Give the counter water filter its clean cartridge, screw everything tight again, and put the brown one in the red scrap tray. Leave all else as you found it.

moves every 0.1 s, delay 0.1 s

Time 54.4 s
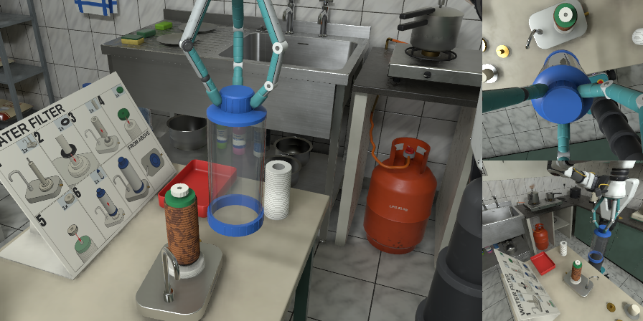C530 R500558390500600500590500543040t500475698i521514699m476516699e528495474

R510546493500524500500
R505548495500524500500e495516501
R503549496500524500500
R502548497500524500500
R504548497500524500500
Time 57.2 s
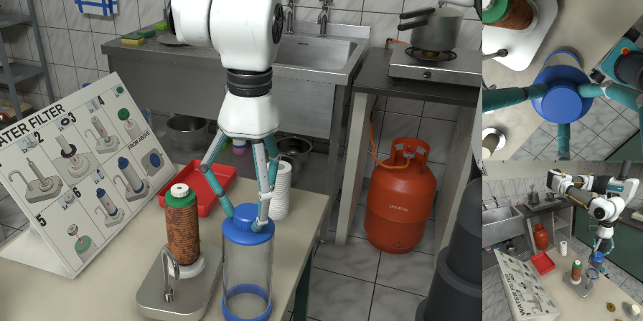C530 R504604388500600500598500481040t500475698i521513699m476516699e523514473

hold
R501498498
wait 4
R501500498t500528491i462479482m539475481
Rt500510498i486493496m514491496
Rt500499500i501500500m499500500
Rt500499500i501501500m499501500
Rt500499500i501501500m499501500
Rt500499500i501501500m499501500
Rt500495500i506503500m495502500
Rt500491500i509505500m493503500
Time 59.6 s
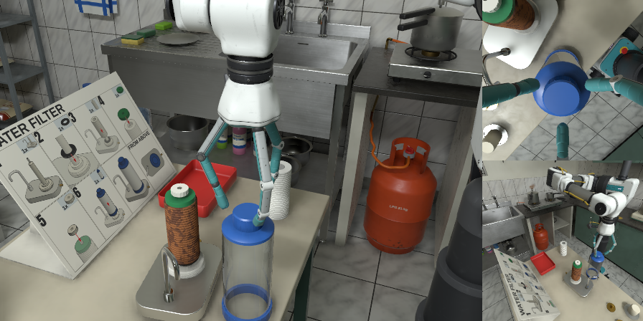C530 R504599388500600500598500481061t500463700i532518699m468519699e524512473

hold
hold
hold
hold
R496499501500508501500t500503500i498499501m502499501
R492499504500515501500t500505499i495498500m504497500
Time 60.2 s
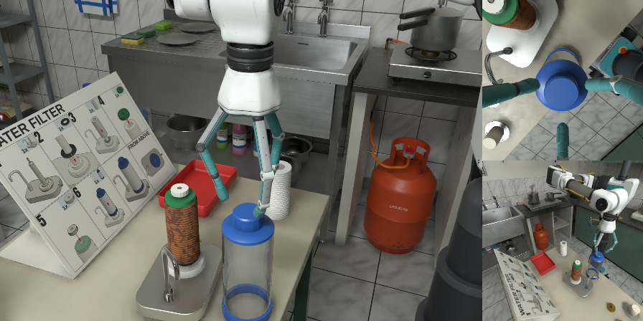C530 R504596388500600500598500481061t500463700i532518699m468519699e524510473

R488498506500521501500t500518496i479488495m521488495
R487498508500524500500t500502500i498499500m502499500
R486497508500525500500t500497501i504502501
R486497508500525500500t500491502
R486496508500524500500
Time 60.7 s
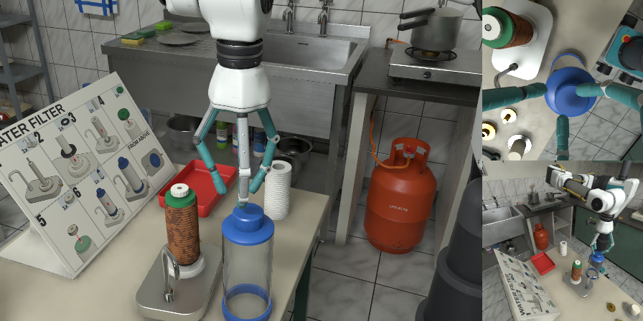C530 R501596390499600500592501460039t500473698i521512698m478513698e524510475

R486496508500524500500
R486496509500524501500
R486496508501525501500
R486496508501525501500
R487497507500525500500t500503500i498499500m502499500
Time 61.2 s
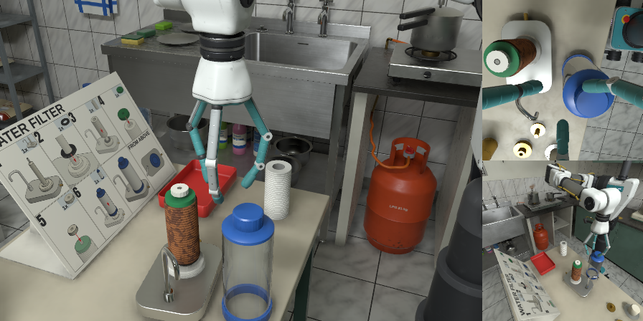C530 R494594394499600500572501430053t500467699i529517700m472517699e525508477

R486499507500525500500t500507499i491495498m508495498
R485502509500526500500t500502500i498499500m502499500
R485505510500526500500t500507499i490495498m509494498
R485506511500527500500t500498501i503502501m497502501
R485507511500527500500
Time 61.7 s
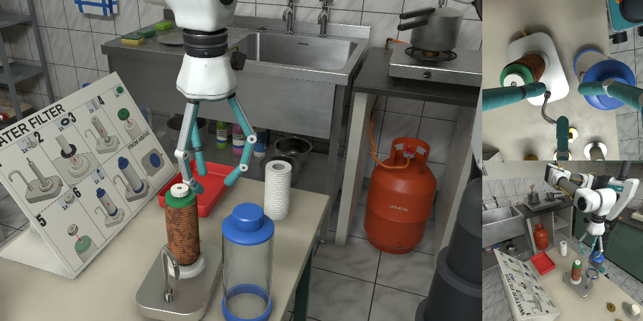C530 R488595398499600501544501410042t500471699i524514699m476514699e526508477

R484506511500527501500
R484506510500527501500t500498500
R484506510500527501500
R485506511500527500500
R485505512500527500500
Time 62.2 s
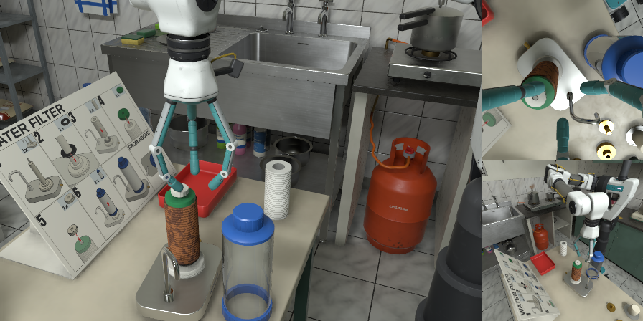C530 R482597402499600501509501400048t500469700i526515699m474515699e526509479

R485505512500527500500
R485504511500526500500
R489503508500519500500
R494501504
hold
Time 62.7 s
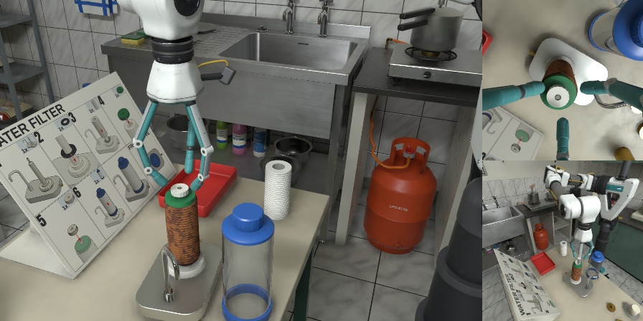C530 R476600407500600501475501403048t500469700i526515699m474515699e526511479

hold
hold
Rt500501500
R500501499t500506499i494496499m506496499
R499503499t500502500i499499500m501499500
R499506499t500506498i492495498m508495498
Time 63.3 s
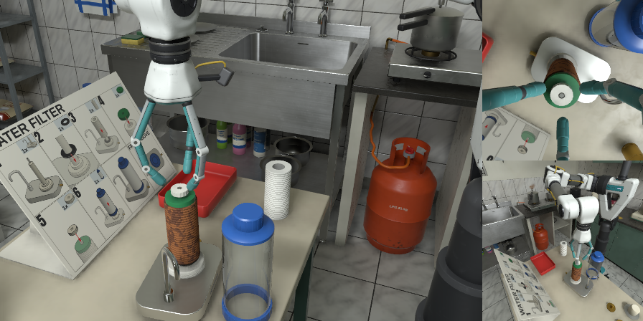C530 R475600408500600501471500404042t500473699i523514699m476514699e526511480

R499507499t500498501i502501501m498501501
R500507499
R500507499
R500507499t500499500i502501500m498501500
R500506499
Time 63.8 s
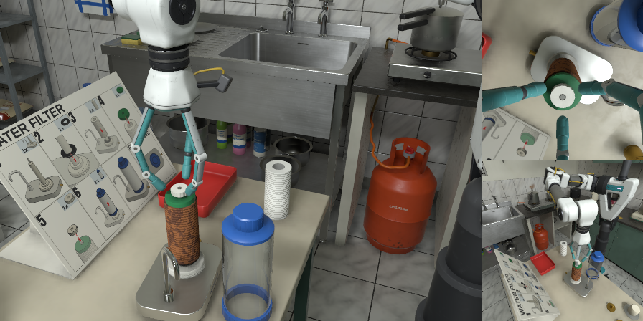C530 R474603408500600501471500404043t500471700i524514700m476514700e526512479

R500505498
R500504498
R500503498e499499498
R500503499
R500502499
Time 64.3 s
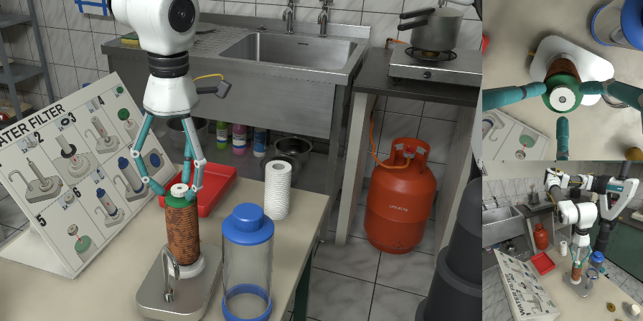C530 R474605408500600501471501404044t500471700i525514700m475514699e525513479

hold
hold
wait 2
R502499498
Rt500503500i498499500m502499500
R502499499t500505500i496498500m504498500
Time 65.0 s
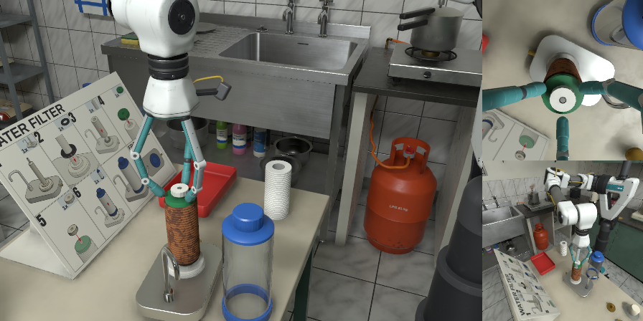C530 R474606408500600501471501404044t500471700i525514700m475514699e525513479

Rt500505500
Rt500505500i496498500m504498500
Rt500505500i496497500m504498500
Rt500505500i496497500m504498500
Rt500505500i496497500m504498500
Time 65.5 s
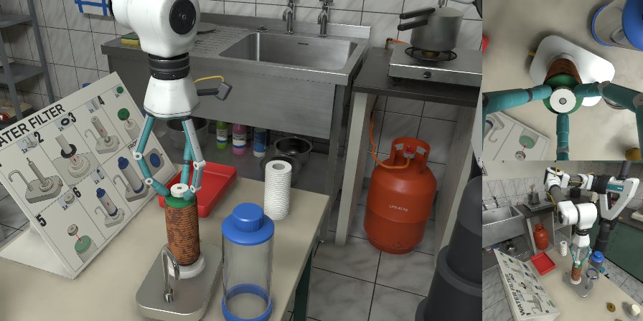C530 R474606408499600501471500404032t500479700i520511699m480512699e525513479

Rt500501500i495498500m504497500
Ri499500500m504497500
Rt500500499i500500499m500499500
Rt500517494i481489492m517490493
Rt500530489i466480484m531482485
Rt500531488i463479482m535481482
hold
Rt500532486i460477479m539478479
